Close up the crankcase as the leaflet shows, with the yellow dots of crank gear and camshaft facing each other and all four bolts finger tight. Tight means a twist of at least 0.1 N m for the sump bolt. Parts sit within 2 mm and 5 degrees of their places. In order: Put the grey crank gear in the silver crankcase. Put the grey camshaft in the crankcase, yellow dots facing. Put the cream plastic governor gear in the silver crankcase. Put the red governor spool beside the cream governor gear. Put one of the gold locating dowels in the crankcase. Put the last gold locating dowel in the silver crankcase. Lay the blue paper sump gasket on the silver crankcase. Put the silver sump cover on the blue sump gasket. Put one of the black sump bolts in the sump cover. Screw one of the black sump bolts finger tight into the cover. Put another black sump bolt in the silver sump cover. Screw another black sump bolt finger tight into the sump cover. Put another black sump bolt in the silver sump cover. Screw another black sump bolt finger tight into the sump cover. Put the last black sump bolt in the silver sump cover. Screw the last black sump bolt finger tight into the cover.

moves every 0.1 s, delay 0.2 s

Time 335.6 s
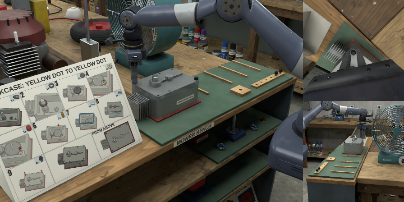C528 R485634538501600501487499599015e561557507

hold
R502499500500500501496
hold
hold
hold
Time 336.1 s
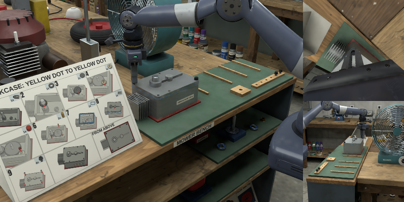C528 R485634538500600501487499599012e562556507

R501499500
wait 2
R501499501500509500500
R501499501500525500500
R501499501500536500500
R501498500500539500500
R502498500500540500500
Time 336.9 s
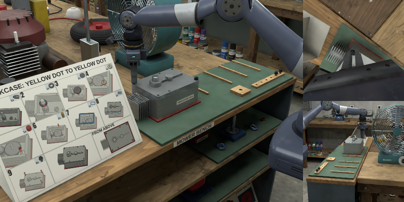C528 R485634538500600501511499599012e562557508

R502498500500540500500
R502498500500539500500
R502498500500539500500
R502498500500540500500
R502498500500540500500
